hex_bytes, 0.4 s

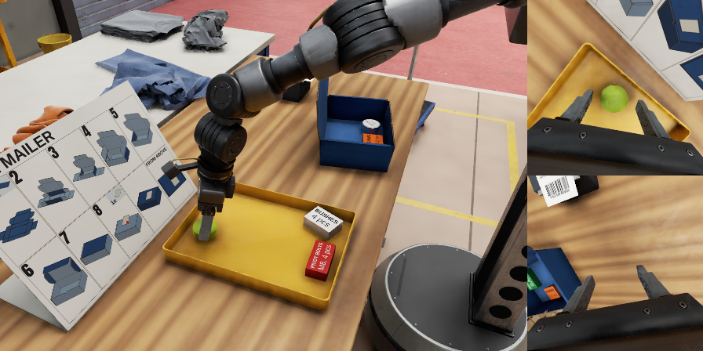R 347 504 1321, -16 97 -16, 37 21 90, 74. L -124 591 632, -22 97 -2, -9 0 100, 76. Base. Camera 635, 0 60 80, 100 0 0

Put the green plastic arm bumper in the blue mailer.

80080080080080080052B7CC7FF8CC8008008004EE800800800
